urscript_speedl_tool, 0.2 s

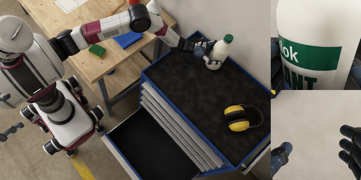R -362 614 206, 87 7 48, -36 -57 74, 74, tips 0 -47 145, 23 45 147, 0 45 147, -23 45 147. L 461 993 658, 96 0 -30, -30 0 -96, 72, tips 0 46 145, 23 -43 147, 0 -43 147, -23 -43 147. Camera 2048, 1 91 41, 100 -1 0

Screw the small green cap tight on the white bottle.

speedl(in_tool([0.002, -0.006, 0.005, 0.00, 0.03, -0.04]), a=5) # right
rq_move(112) # right
set_thumb([0.000, 0.015, 0.002]) # right
set_index([0.000, -0.017, 0.000]) # right
set_middle([0.000, -0.017, 0.000]) # right
set_ring([0.000, -0.017, 0.000]) # right
speedl(in_tool([0.015, -0.001, 0.000, 0.00, 0.00, 0.00]), a=5) # left
rq_move(144) # left
set_thumb([0.000, -0.046, -0.018]) # left
set_index([0.000, 0.036, -0.010]) # left
set_middle([0.000, 0.041, -0.010]) # left
set_ring([0.000, 0.035, -0.009]) # left
